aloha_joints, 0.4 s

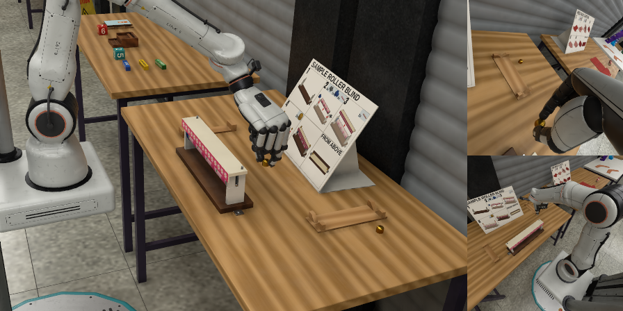R joints 14 5 118 -58 46 69, 563 -216 168, 0 -1 -100, 45 -89 1, 5, tips 22 47 176, 22 83 178, 9 64 89, -14 60 80, -31 60 73. Torso joints 504. Base. Camera -97 -1379 879, 38 79 -47, 91 -41 5
[0.243, 0.094, 2.063, -1.018, 0.809, 1.206, 0.04, 0.022, 0.047, 0.176, 0.022, 0.083, 0.178, 0.009, 0.064, 0.089, -0.014, 0.060, 0.080, -0.031, 0.060, 0.073, 0.504, 0.000, 0.000, 0.000]

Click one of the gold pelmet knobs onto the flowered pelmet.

[0.168, -0.055, 2.205, -1.044, 0.885, 1.262, 0.00, 0.022, 0.055, 0.174, 0.023, 0.076, 0.176, 0.009, 0.064, 0.089, -0.014, 0.061, 0.080, -0.031, 0.060, 0.072, 0.504, 0.000, 0.000, 0.000]
